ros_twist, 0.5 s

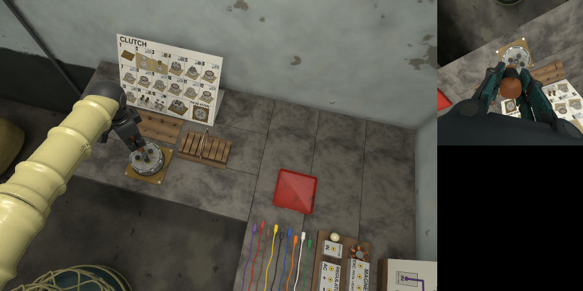R 772 -183 272, -1 0 -100, 53 84 -1, 31. Base. Camera 543 -581 1071, 37 17 -91, 41 -91 0

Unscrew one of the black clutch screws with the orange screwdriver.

twist: {linear: {x: 0.002, y: 0.003, z: 0.002}, angular: {x: 0.00, y: 0.00, z: 2.15}}
gripper: {position: 0.000}
cmd_vel: {linear: {x: 0.000, y: 0.000}, angular: {z: 0.000}}
